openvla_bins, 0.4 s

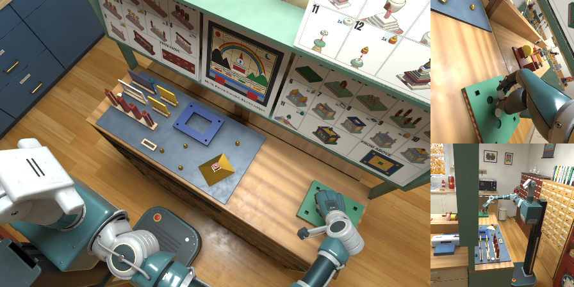R 362 214 922, 25 34 91, -8 -93 37, 17, tips 15 30 125, 24 64 126, 7 61 125, -10 42 58, -22 41 53. Base. Camera 1027, -5 -39 -92

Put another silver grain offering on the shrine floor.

132 137 137 127 129 127 6 128 128 128 128 128 128 128 128 128 128 128 128 128 128 128 128 128 128
